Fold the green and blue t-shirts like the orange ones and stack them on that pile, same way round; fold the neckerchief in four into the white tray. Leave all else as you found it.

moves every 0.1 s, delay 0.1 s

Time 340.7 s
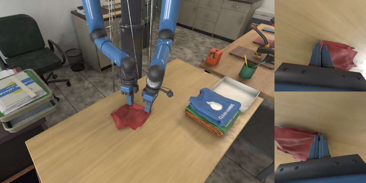C541 R490658404502599485546512588011e442592477 L513659392488599492456488411007e541591473

R502499503502499499513 L502499503502500499519
R501493502 L502493502
R501487503501500500519 L501487503501501500509
R502479503501501500500 L501480503
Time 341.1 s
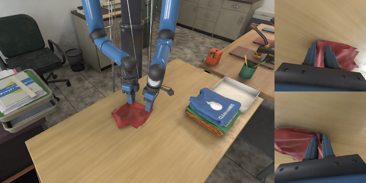C541 R491657406504599488546509589023e442592478 L515658394490599495456491411026e542591474

R501474502500503499500 L501476502500501499500
R497480498501508498500 L498484498501502498500
R491489492502513497500 L494495493502503497500
R485493485501515497500 L489499486502504496500
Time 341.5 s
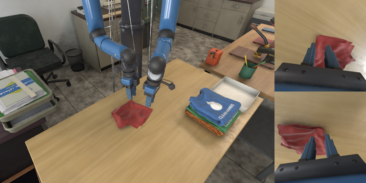C541 R491648407505599488551508586028e442592478 L515650395491600496454492412028e541591474

R479494479501515497504 L485500481502504496500
R473495474502514497500 L481499476502504496500
R468496470501514497500 L477499472502504496500
R465497467501514498500 L475499468502504497500
